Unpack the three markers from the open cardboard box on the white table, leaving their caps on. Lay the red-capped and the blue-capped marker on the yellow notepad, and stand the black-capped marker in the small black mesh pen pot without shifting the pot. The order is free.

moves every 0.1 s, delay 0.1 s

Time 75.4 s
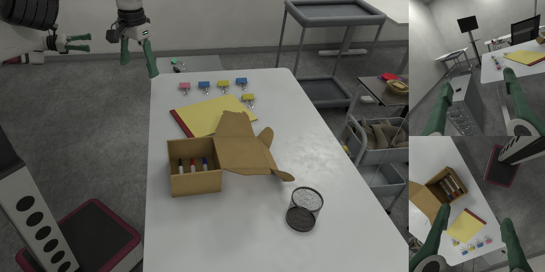C540 R453599441500600500422500562100e460495409 L375634570597507522522504402100e304611504

hold
R501500500
R503500501501503500500
R508500502502507500500
R513500503504512499500
R518501504505517499500
R523502503506521499500
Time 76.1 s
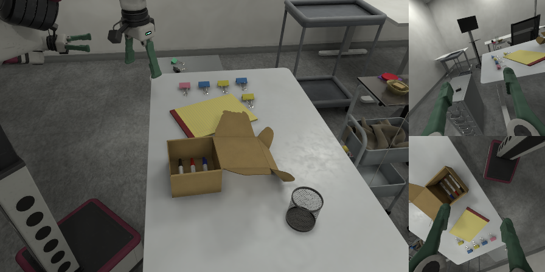C540 R457599443501600505431497573100e462498402 L375634570597507522522504402100e304611504

R528503502507525500500
R531505500508530501500
R534507497508534501500
R535510494508537502500
R534514490507539504500
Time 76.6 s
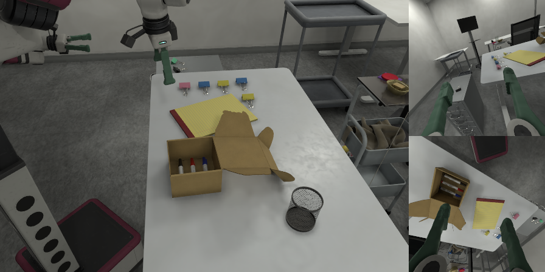C540 R474602443505598518480484597100e467514384 L375634570597507522521504402100e304611504

R531518486507541506500e502544469
R528523483506542508500e499550469
R524528481505542509500
R518532480504541510500
R512533481503539511500
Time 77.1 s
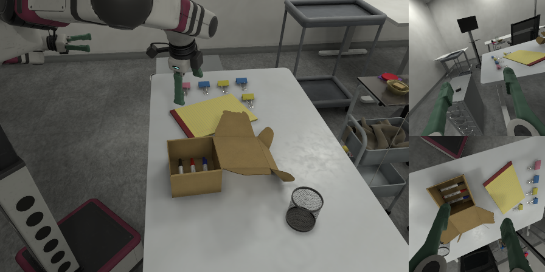C540 R489615434507597525556476579100e466541368 L375634570597507522521504402100e304611504

R506534483502536512500
R500534485501533512500
R496531487500529511500
R495527489499524509500
R494522492499518508500
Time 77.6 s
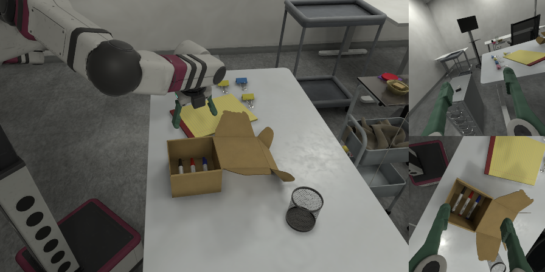C540 R490633426501597525595492529100e460562364 L375634570597507522522504402100e304611504

R494516495499513506500
R496510497499508504500
hold
hold
hold
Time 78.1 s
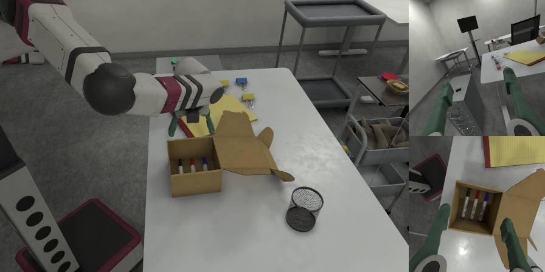C540 R488639423497597524599500511100e458567364 L375634570597507522522504402100e304611504

R500509500500500500460
R500518499500500500460
R500522499500500500460
R501522499
R501522500
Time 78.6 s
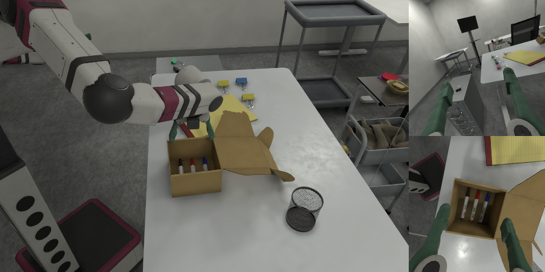C540 R488647423497597524599501512097e455576366 L375634570597507522522504402100e304611504

R500522500500501499460
R500522499500501499460
R500522499500500500460
R500522500500500500460
R500522500
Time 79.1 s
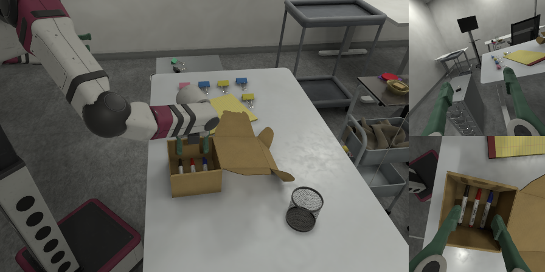C540 R489659423497597524599500511054e451587370 L375634570597507522522504402100e304611504

R500522500
R500522500
R500522500
R500522500
R500522499
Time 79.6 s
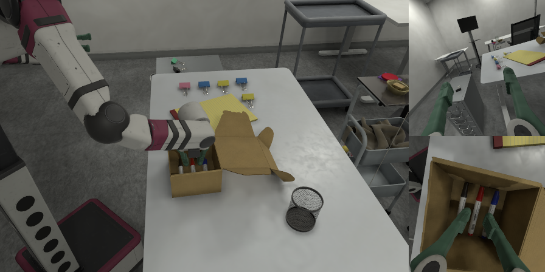C540 R489672423497597524599500511027e448595376 L375634570597507522522504402100e304611504

R500522500
R500519500
R500515500
R500509500
hold
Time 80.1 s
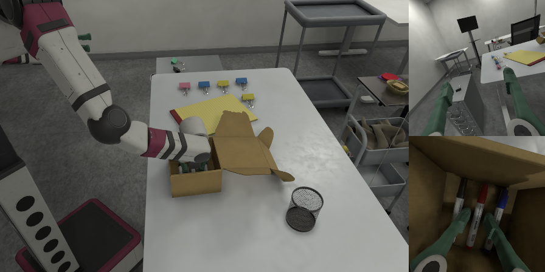C540 R489682423497597524599500511027e447599381 L375634570597507522522504402100e304611504

hold
R500500500500500500473
hold
hold
hold
hold
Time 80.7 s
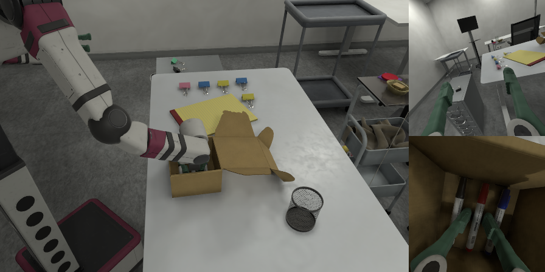C540 R489683423497597524599500511018e447599381 L375634570597507522522504402100e304611504

hold
hold
hold
R500498500
R500491499
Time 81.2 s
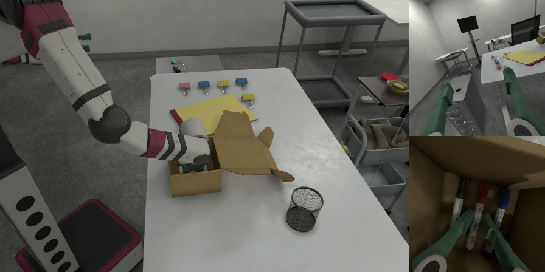C540 R489682423497597524599500511014e447599381 L375634570597507522522504402100e304611504

R500481499
R500470499
R500462500
R500459500
R500460500
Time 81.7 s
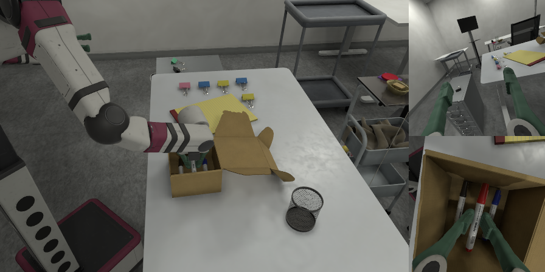C540 R489668423498597524599499511013e450590372 L375634570597507522522504402100e304611504

R500466500
R500475500
R499487500
R500496501
hold
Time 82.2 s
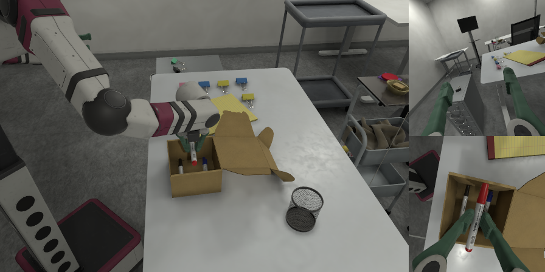C540 R488654423497597524599500511013e453581367 L375634570597507522522504402100e304611504

hold
R498496514500499499500
R496492530500499498500
R495495545500498497500
R495500556501498496500
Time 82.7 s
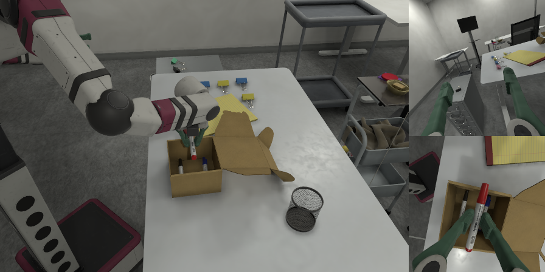C540 R488652431499597524599498512013e454587373 L375634570597507522522504402100e304611504

R498502562501498495500
R502503562501498494500
R509503561501498494500
R514503560501498494500
R519503559502498493500
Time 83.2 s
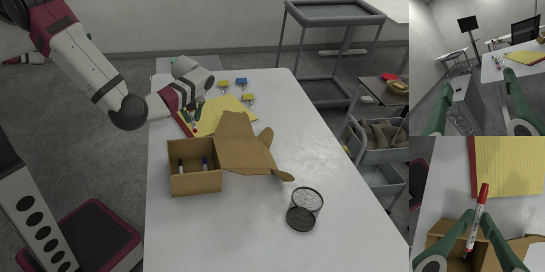C540 R489654465508596526598488516013e456602402 L375634570597507522522504402100e304611504

R522504557502498493500
R525504555501498493500
R526503552501498494500
R521502541501498496500
R516501528501499497500
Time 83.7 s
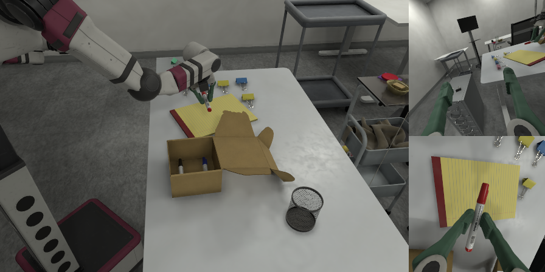C540 R502656496516595528596478520013e460597432 L375634570597507522522504402100e304611504

R509500514
hold
hold
hold
hold
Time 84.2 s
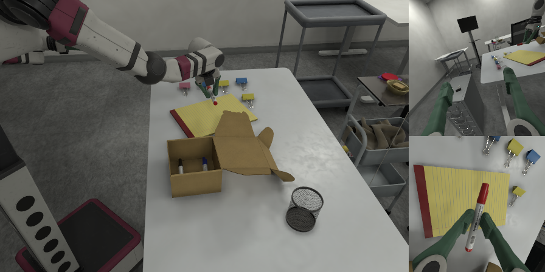C540 R505656501518594529595476520013e461595436 L375634570597507522522504402100e304611504

hold
R500502500 L500502500
R500508499e500507501 L500507500e500508500
R500516500e500516500 L500515500e499516500
R500523500e500521501 L500522500e500521500
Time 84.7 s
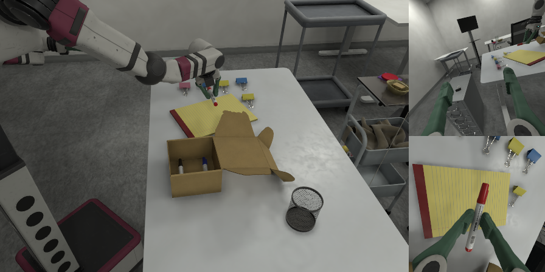C540 R505659501518594529595476520013e461598436 L375637570597507522522504402100e304614504

R500526500e499521502 L500526500e503522501
R500523500e500520501 L500524500e502521501
R500520500e500520501 L500520500e500520500
R500519500e500520500 L500519500e499520500
R500519500e500520500 L499520500e499520500
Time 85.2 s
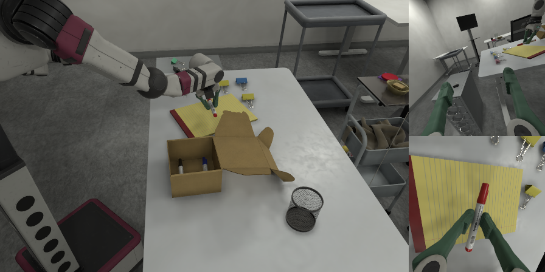C540 R505672501518594529595476520013e461610437 L375649570597507522522504402100e305626504

R500518500e500520500 L499519500e499520500
R500514500e501520498 L500514500e497519499
R500507500e501513498 L500507500e496512499
hold
hold
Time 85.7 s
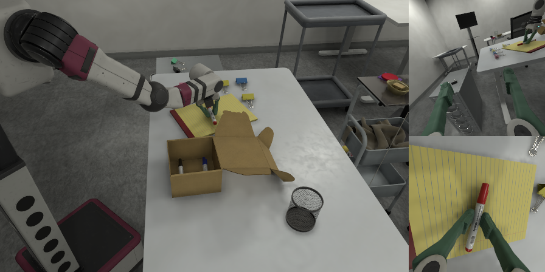C540 R505679501518594529595476520013e461618436 L375657570597507522522504402100e304633504

hold
hold
R500503500
R500505499500500500514
R500503500500500500511
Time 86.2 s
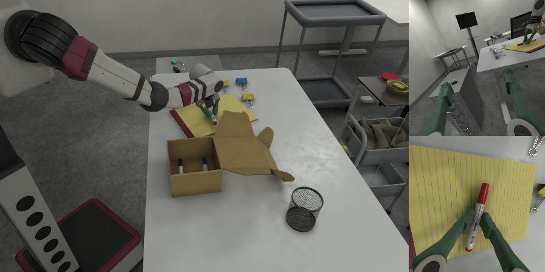C540 R505680501518594529595476520013e461617436 L375657570597507522522504402100e304633504

hold
R500500500
hold
hold
hold
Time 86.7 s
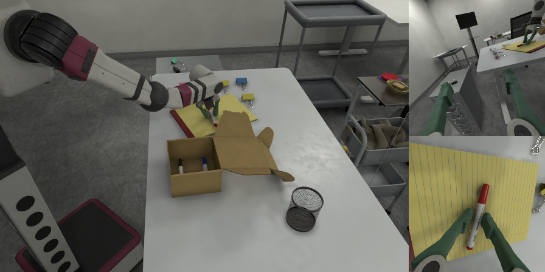C540 R505680501518594529595476520025e461617437 L375657570597507522522504402100e304633504

hold
hold
hold
hold
R499486499
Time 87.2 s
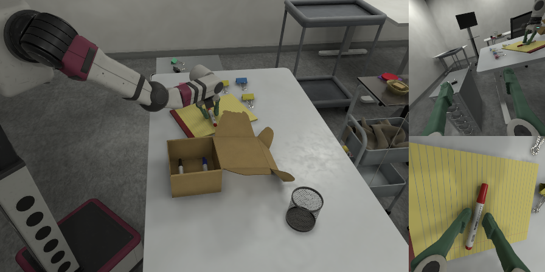C540 R505680501518594529595476520024e461617437 L375657570597507522522504402100e304633504

R498471496
R492463482500501502500
R484462466499502504529
R479469453499502505500
R476478447499502506500
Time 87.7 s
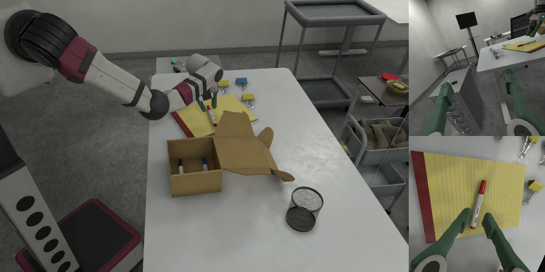C540 R500664491516595528596479518025e463619420 L374657570597507522521504402100e304633504

R478483444499502506500
R482484442499502506500
R487484440499502507500
R493484439498502507500
R500484439498502507500
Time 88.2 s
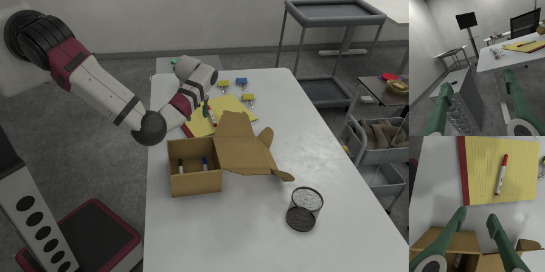C540 R490654459507596527598489514051e465607386 L375657570597507522521504402100e304633504

R506485440499502506500
R509490440499502506500
R510497444499502505500
R508509460499502503500
R505517478499501502500
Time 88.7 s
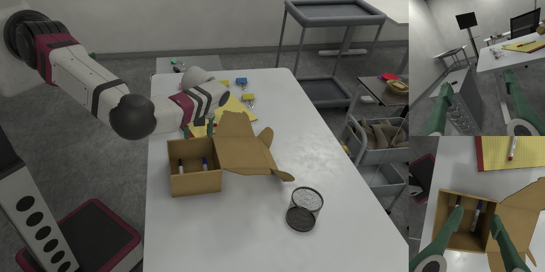C540 R494650428499597524599499511054e463582366 L374657570597507522521504402100e304633504

R502513491
L501500501
hold
hold
hold
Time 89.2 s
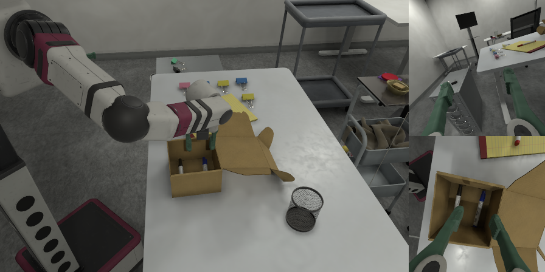C540 R495654424497597524599500510054e461584366 L375657570597507522522504402100e304633504

hold
R501513499
R502527499 L500500500
R501536499
R501541499
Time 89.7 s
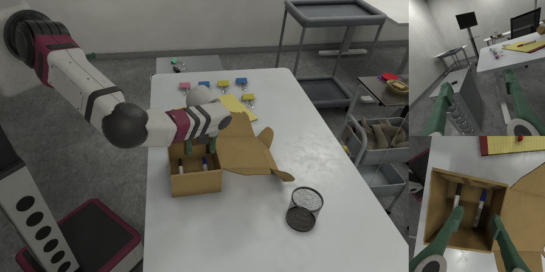C540 R495662424497597524599500510054e459595368 L375657570597507522522504402100e304633504

R500541499
R499537500
R499527501
R500518500
hold
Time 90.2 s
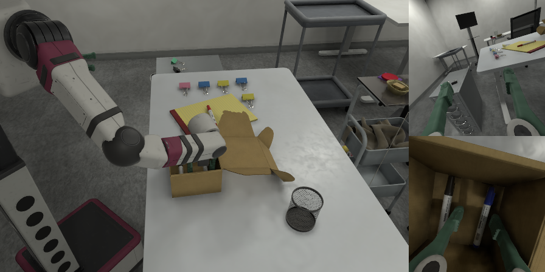C540 R495681424497597524599501510054e454609374 L375657570597507522522504402100e304633504

R500502499
hold
R500500500500500500460
R500500500500500500460
R500500500500500500460
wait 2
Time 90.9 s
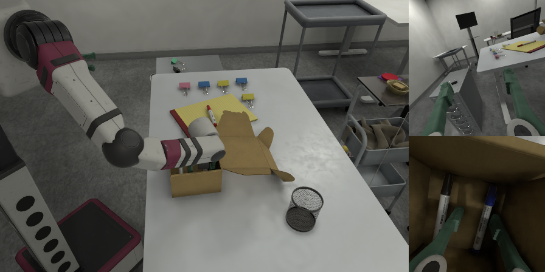C540 R495682424497597524599500510052e454609374 L375657570597507522522504402100e304633504

R500500500500500500460
R500500500500500500460
hold
hold
hold
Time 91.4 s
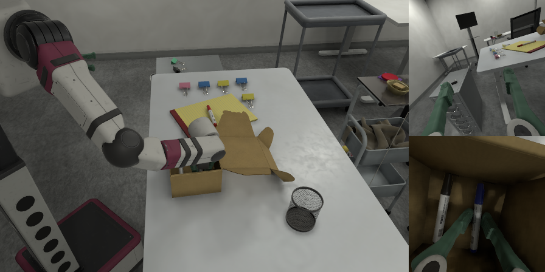C540 R495682424497597524599500510015e454609374 L375657570597507522522504402100e304633504

hold
hold
R500498500
R500491500
R500481500
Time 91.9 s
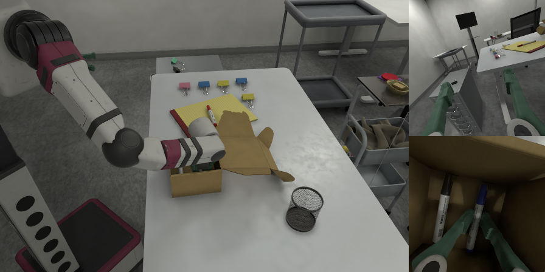C540 R495682424497597524599500510014e455608373 L375657570597507522522504402100e304633504

R500470500
R500462500
R499459500
R499459500
R500466500
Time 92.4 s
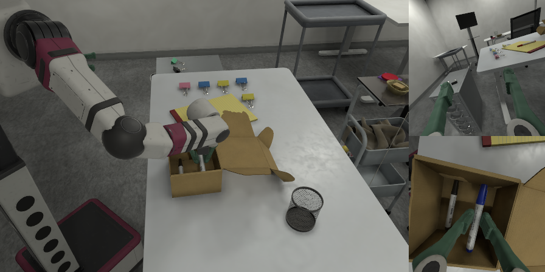C540 R495663424498597524599500510014e460591367 L375657570597507522522504402100e304633504

R500475501
R500487501
R500496500
hold
hold
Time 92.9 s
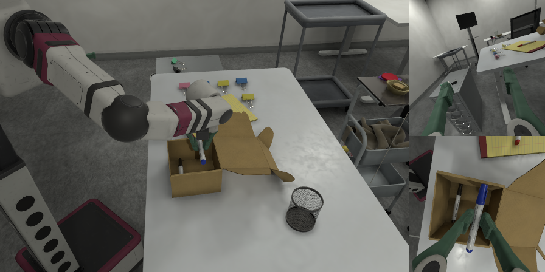C540 R495654424497597524599500510014e461584366 L375657570597507522522504402100e304633504

R499491510
R497484524500500499500
R496489541500498498500
R495499554501498498500
R496508561501498498500
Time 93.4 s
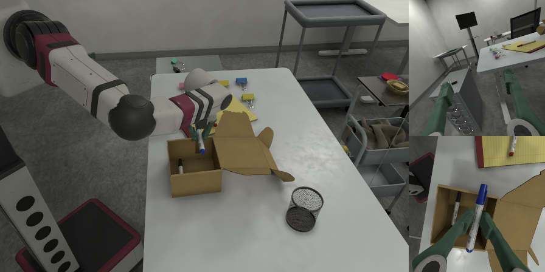C540 R493650437499597524599498512014e465594375 L374657570597507522522504402100e304633504

R496512562500497497500
R495514561500497497500
R494515560501498496500
R494516559501498496500
R495518558501498497500
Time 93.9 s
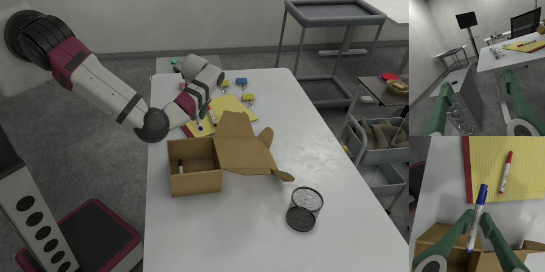C540 R491657471503597525598493516014e464617407 L375657570597507522522504402100e304633504

R496523557501498497500
R497529553501498496500
R497534540501498497500
R498537525501499498500
R500531510
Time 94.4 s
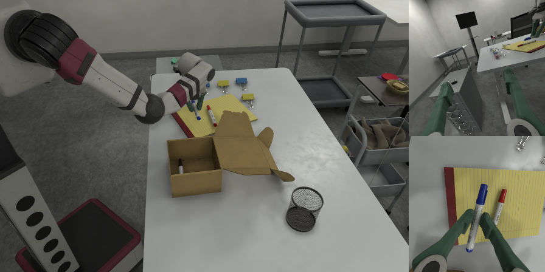C540 R488673498505597525597490520014e457623432 L375657570597507522522504402100e304633504

R501521501501500498516
R501511497
R501504498
hold
hold
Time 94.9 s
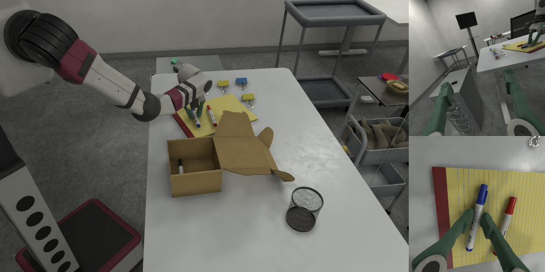C540 R488681499507596526597488520023e455624433 L375657570597507522522504402100e304633504

hold
hold
hold
R500487499
R500473496
R498467481498501501500
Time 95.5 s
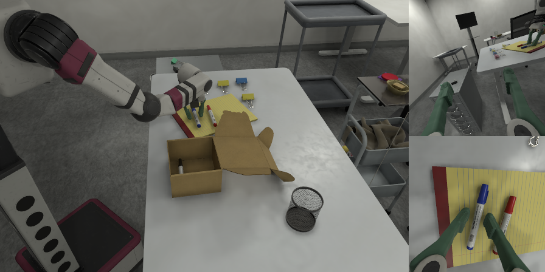C540 R489677499507596526597487520030e456623431 L375657570597507522522504402100e304633504

R495468464495502502520
R494474451494503503500
R493481444493503503500
R492486442492503503500
R492488442492503504500
